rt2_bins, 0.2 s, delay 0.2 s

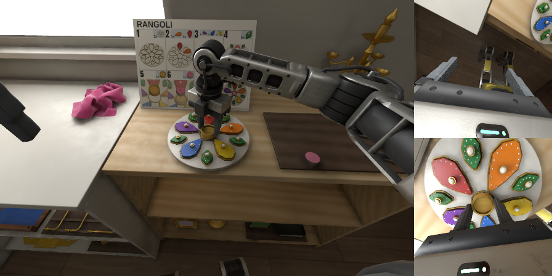R 487 -84 39, 0 0 -100, -72 -69 0, 48. L 282 219 264, 0 0 -100, 0 -100 0, 110. Base. Head -10 46. Camera 119 -14 383, 68 -12 -72, -17 -98 0

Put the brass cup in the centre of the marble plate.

0 128 128 128 128 128 128 96 128 128 128 128 128 128 0 128 128 128 128 128
